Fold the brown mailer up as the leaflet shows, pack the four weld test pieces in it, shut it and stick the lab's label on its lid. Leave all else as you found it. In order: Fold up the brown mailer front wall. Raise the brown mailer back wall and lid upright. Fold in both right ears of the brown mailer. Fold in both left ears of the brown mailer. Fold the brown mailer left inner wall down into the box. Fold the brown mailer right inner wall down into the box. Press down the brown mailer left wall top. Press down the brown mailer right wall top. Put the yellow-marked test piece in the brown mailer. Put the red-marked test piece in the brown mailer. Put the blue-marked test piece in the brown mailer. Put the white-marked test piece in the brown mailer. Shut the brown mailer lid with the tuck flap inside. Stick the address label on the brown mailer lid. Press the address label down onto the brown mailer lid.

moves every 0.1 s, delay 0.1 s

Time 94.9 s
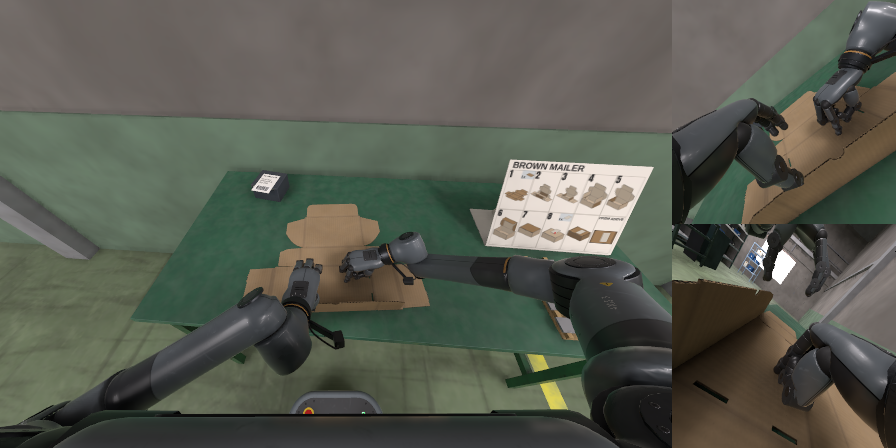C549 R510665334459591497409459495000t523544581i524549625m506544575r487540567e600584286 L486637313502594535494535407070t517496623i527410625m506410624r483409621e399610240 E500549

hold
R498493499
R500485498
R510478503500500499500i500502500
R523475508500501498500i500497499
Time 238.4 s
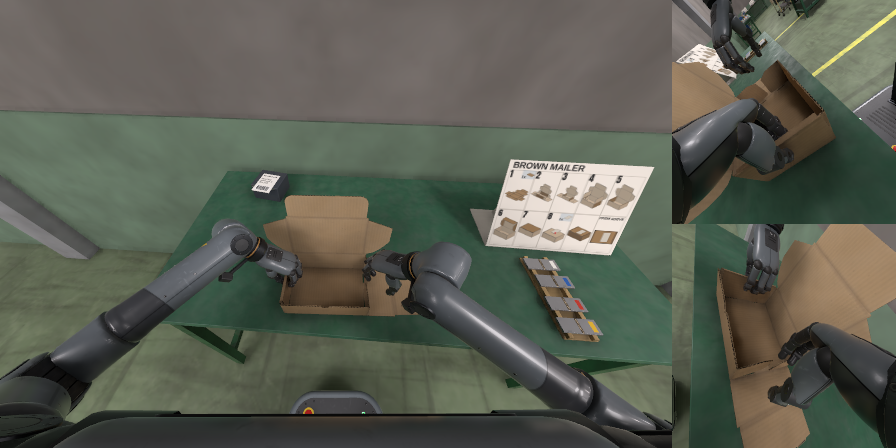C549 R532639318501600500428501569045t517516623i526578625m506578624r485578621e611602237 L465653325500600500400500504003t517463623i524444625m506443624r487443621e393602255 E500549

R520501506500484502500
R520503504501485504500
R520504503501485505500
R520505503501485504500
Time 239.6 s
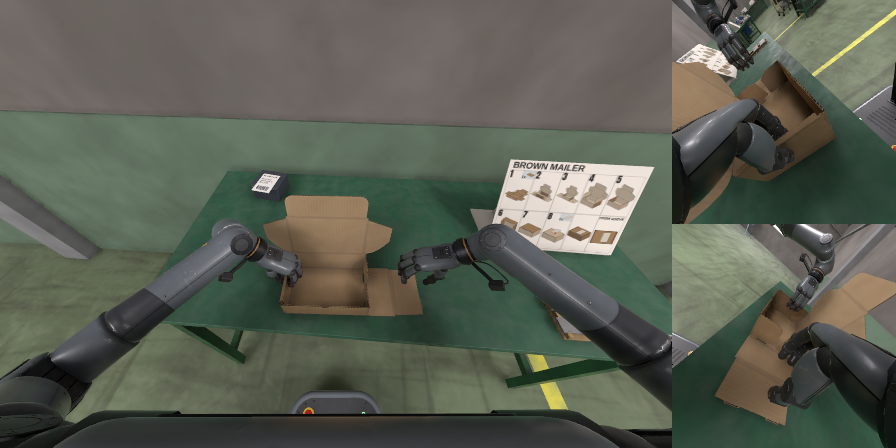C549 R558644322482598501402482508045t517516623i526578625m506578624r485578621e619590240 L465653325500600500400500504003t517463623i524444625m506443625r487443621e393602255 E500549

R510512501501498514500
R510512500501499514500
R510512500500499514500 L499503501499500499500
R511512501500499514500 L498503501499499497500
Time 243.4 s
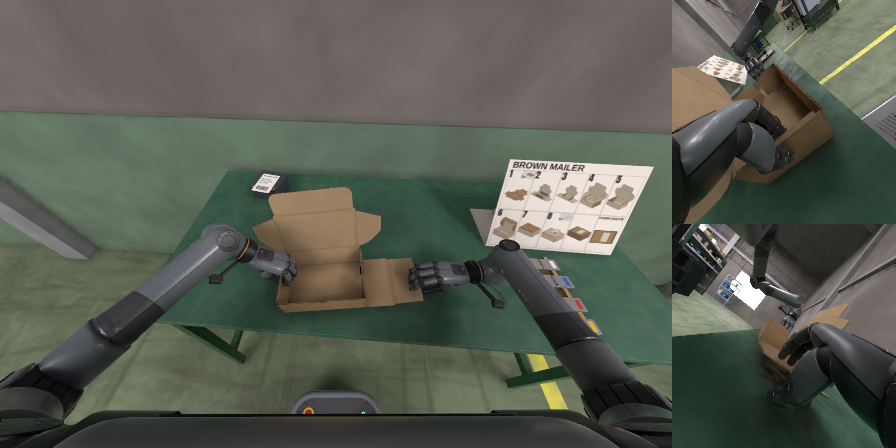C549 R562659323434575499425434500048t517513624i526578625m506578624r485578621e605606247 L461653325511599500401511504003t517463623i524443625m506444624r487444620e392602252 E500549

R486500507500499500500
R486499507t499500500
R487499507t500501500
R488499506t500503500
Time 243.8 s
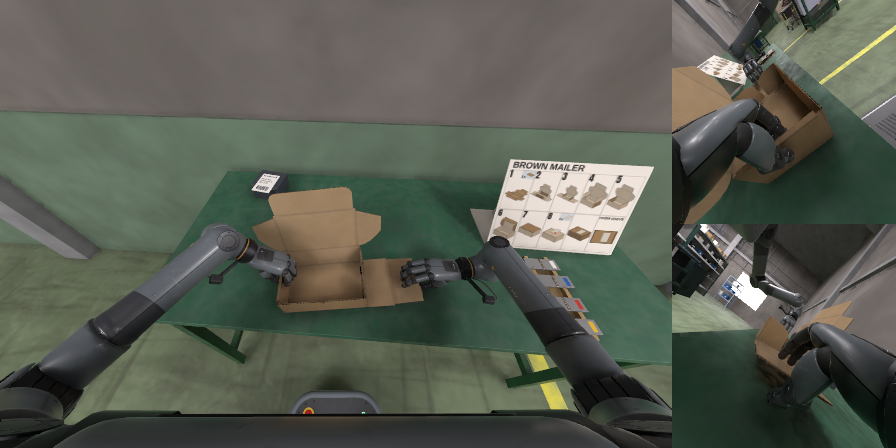C549 R557658326434575499425434499048t516513624i526578625m506578624r485578621e603607249 L461653325511599500401511504003t517463623i524443625m506444624r487444620e392602252 E500549

R492499504500499500500
Re501497503
hold
R500501501
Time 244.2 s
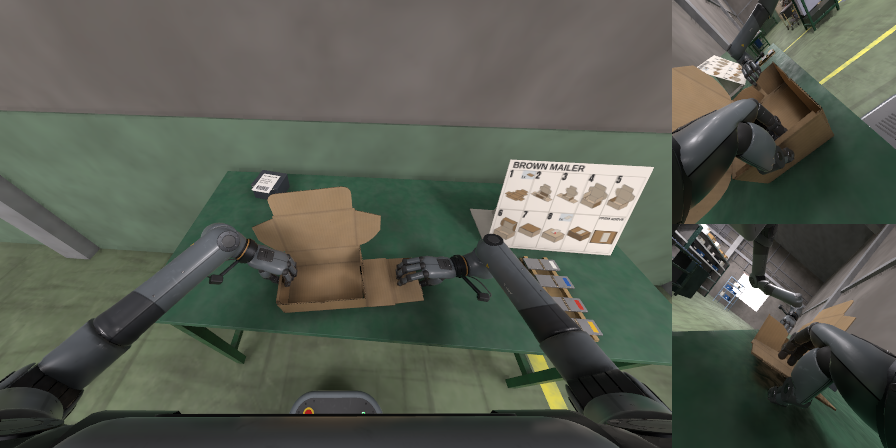C549 R555658326434575498425434498046t517515624i526578625m506578624r485578621e603607250 L461653325511599500401511504003t517463623i524443625m506444624r487444620e392602252 E500549

hold
L499507499499499502500
L500507499499499503500
L500508499499499504500
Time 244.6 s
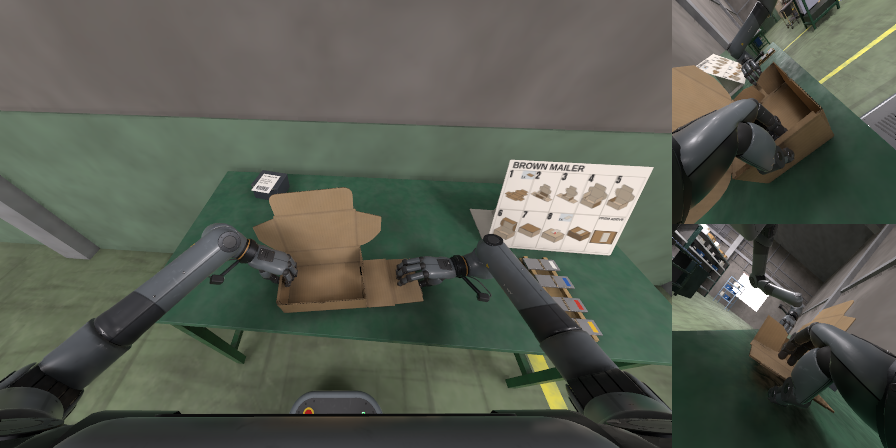C549 R555658326434575498425434499046t517515624i526578625m506578624r485578621e603607251 L462653325509600500400509503003t517463623i524443625m506444624r487444620e392602252 E500549

L500507499499498504500
L500507499499498504500
L500507499499498504500
L500507499499498504500
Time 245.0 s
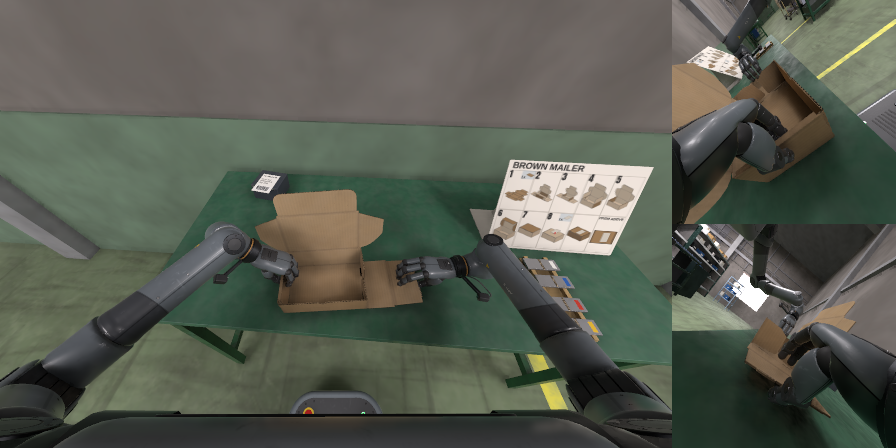C549 R555658326434575498425434499046t517515624i526578625m506578624r485578621e603607251 L462653325503600500400503501003t517464623i524444624m506444624r487444620e392601253 E500549

L501507499499499504500
hold
L499507499499499501500t504473488i499516493m500507498
Rt500501500
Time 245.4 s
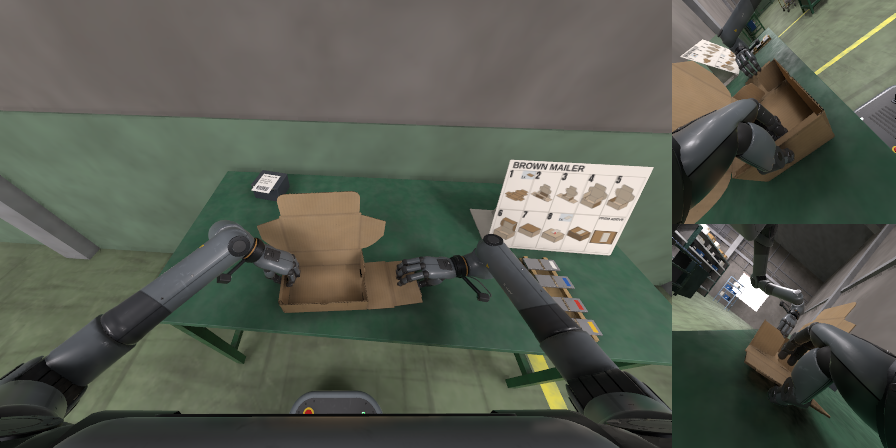C549 R555658326434575498425434499046t517515624i526578625m506578624r485578621e603607250 L463653325500600500400500500003t517464623i524444624m506444624r487444620e392601254 E500549

hold
R499499501
R498496502
R498493503
R497491503
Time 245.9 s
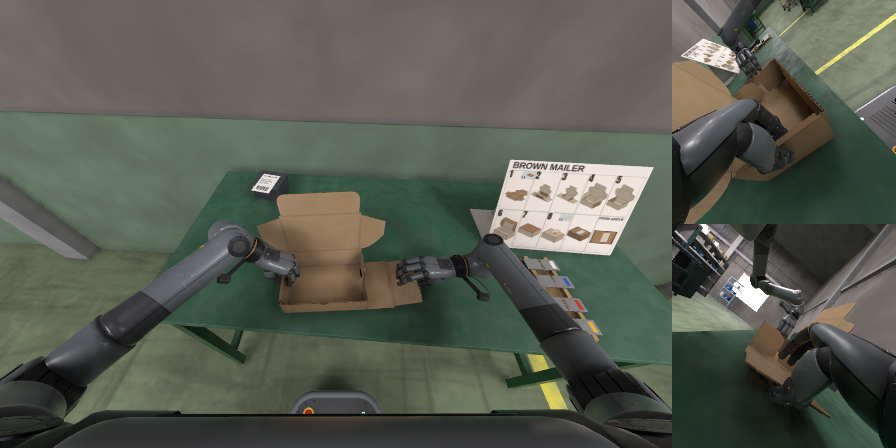C549 R554657327434575498425434499046t517515624i526578625m506578624r485578621e603607250 L463653325500600500400500500003t517464623i524444624m506444625r487444620e392601253 E500549

R497490503
R496487504499500501500
R494485504t501501499
R493484504500500500500
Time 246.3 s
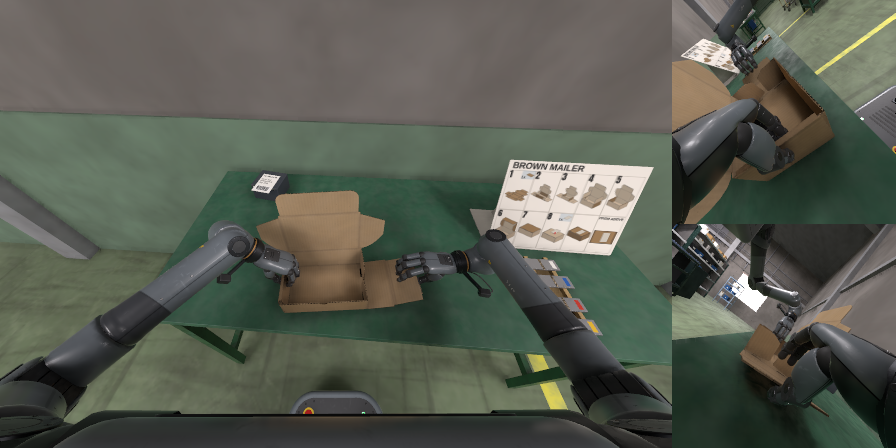C549 R553652328433574498426433499046t517515624i526578625m506578624r485578621e604606250 L463653325500600500400500499003t517464623i524444624m506444625r487444620e392601253 E500549

R494485504
R493485503500500499500t500501500
R491485502
R490486502500500499500t499501500
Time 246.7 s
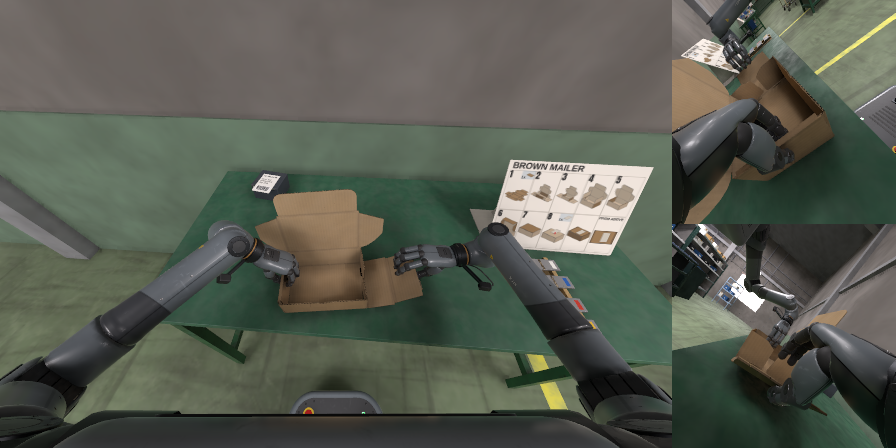C549 R550645329434575498425434499046t518516623i526578625m506578624r485578621e606605249 L463653325500600500400500499003t517464623i524444624m506444625r487444620e393601253 E500549

R489486503500500499500
R489486503500500498500t499502500e505495502
R489486503
R488487502500500498500
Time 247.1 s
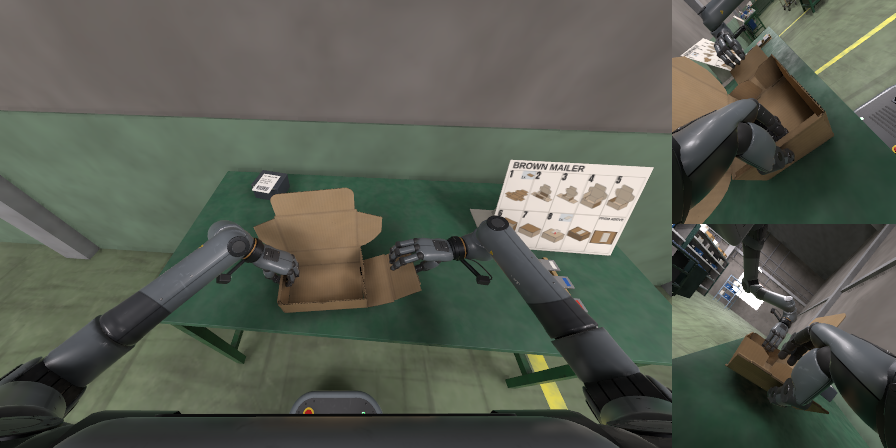C549 R546639329436577498423436499046t517515623i526578625m506578624r485578621e608603249 L463653325500600500400500499004t517464623i524445624m506444625r487445620e393601253 E500549

R487489502500500498500t500503500
R486491502500500498500
R486491501500500497500
R487492501500500497500
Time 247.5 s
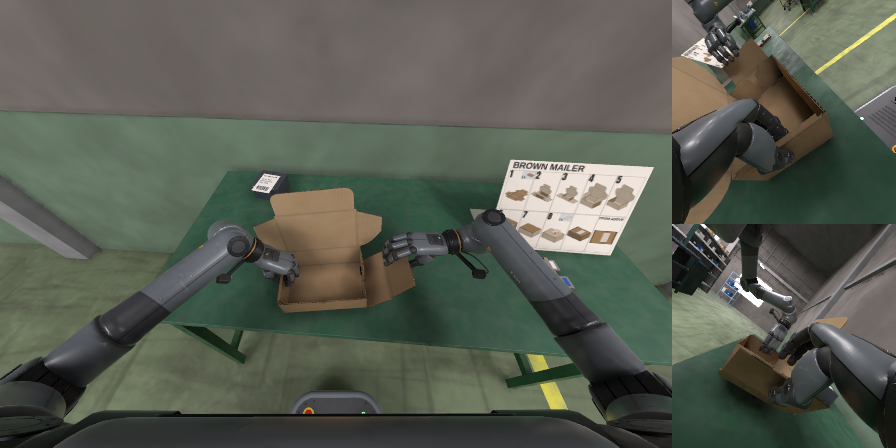C549 R540634330438579498421438499045t517516623i526578625m506578624r485578621e608602250 L463653325500600500400500499003t517464623i524445624m506444625r487445620e392601253 E500549

R488492501500500497500
R487491502500500498500
R487491501500500498500t500502501
R486493501500500497500
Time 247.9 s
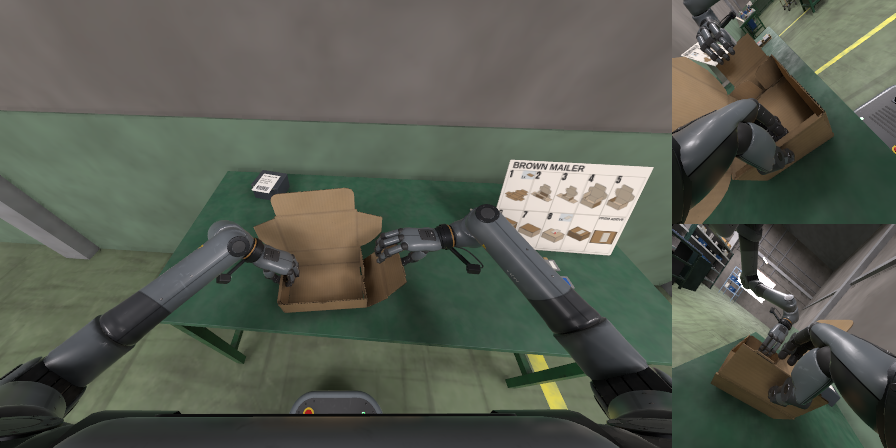C549 R535630330442581498419442499045t517516623i526578625m506578624r485578621e609601251 L463653325500600500400500499003t517464623i524445624m506444625r487445620e393601253 E500549

R485495501500500496500
R484496501500500496500
R484496501500500496500
R484496501500500496500t499501499
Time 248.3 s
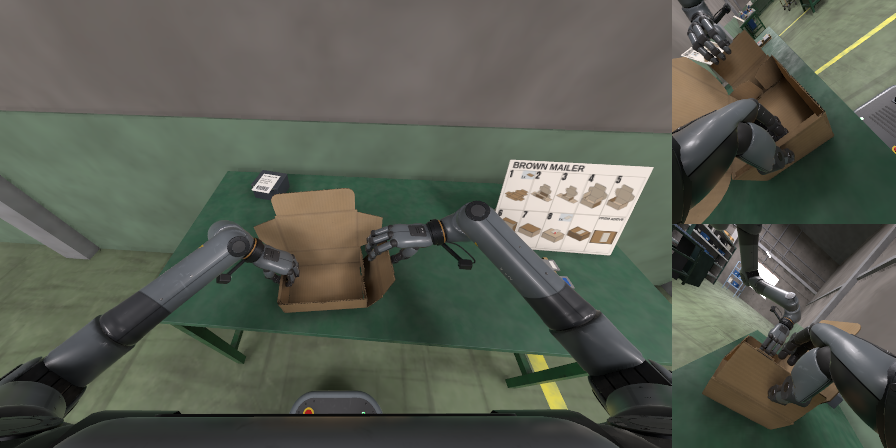C549 R529628330447585498415447499044t517517624i526578625m506578624r485578621e608600254 L463653325500600500400500499003t517464623i524445624m506444625r487445620e392601253 E500549

R485496501500500497500e501496507
R484497502501500496500
R482499502501500496500t500501499
R481499502500500496500
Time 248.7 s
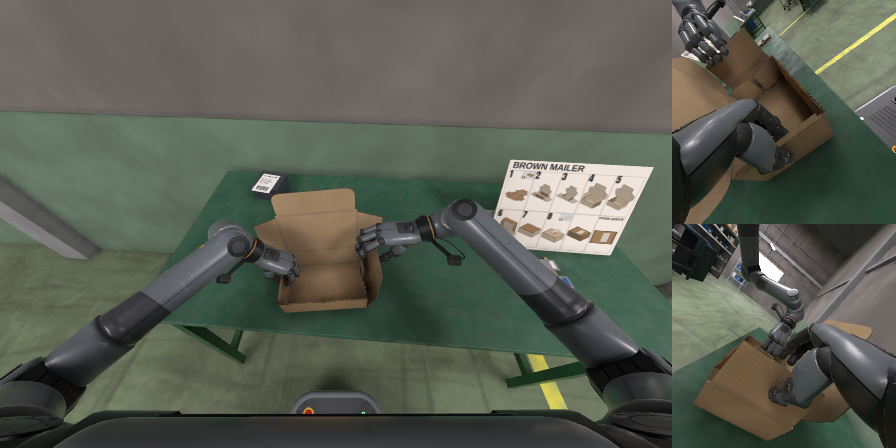C549 R522627330452588498412452498045t516516624i526578625m506578624r485578621e608599258 L463653325500600500400500499003t517464623i524445624m506444625r487445620e392601253 E500549

R482500501500500495500
R482501501500500494500
R483503501500500494500
R483504501500500494500 Lt505471487i499514494m500506497r500503498
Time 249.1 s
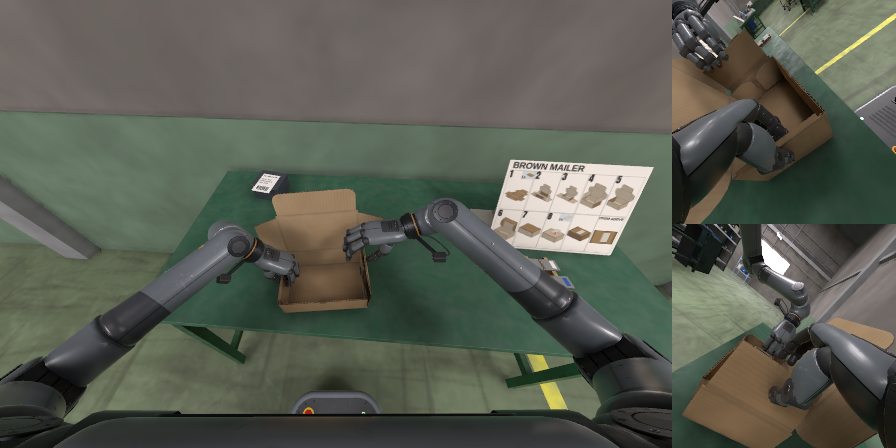C549 R515627330459591498409459498045t516516623i526578625m506578624r485578621e606599263 L463653325500600500400500499003t517464623i524444624m506444625r487445620e393601253 E500549

R483504500501500493500t501501501
R485505500501500493500
R487507500500501494500
R488508501500501494500 L500507499
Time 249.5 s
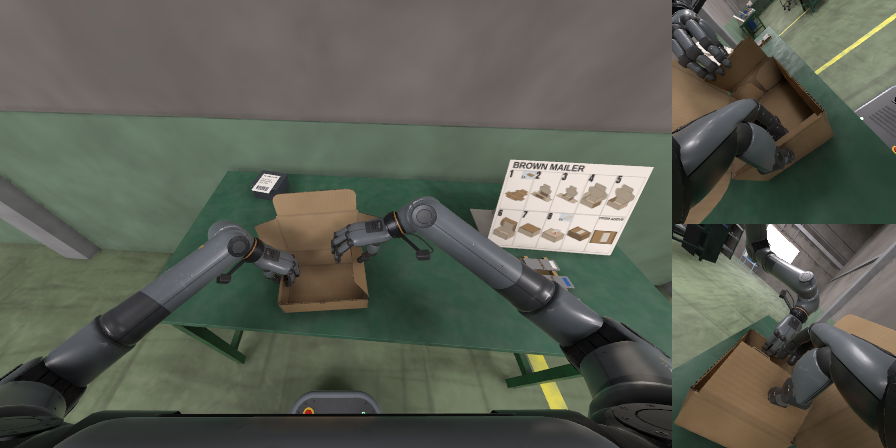C549 R509629330469595499405469498047t517514624i526578625m506578624r485578621e604598268 L463653325500600500400500499003t517464623i524444624m506444624r487444619e392601253 E500549

R487508501501500494500t501504500
R487508501501500495500 Lt504472488r500502499
R488508500500500495500t501506499
R492505501
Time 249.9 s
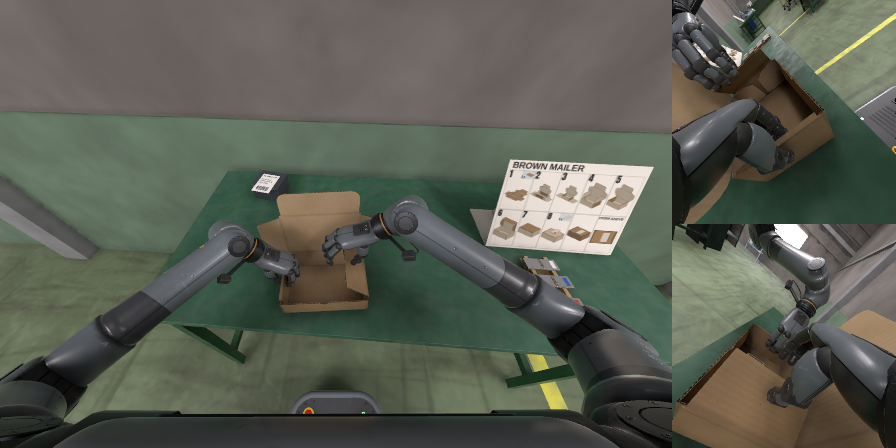C549 R504632330477597499403477499047t517514624i526578625m506578624r485578621e600598272 L463653325500600500400500499003t517464623i524444624m506444624r487444620e392601254 E500549

R496502501500500499500
hold
Rt500503500
R499501501
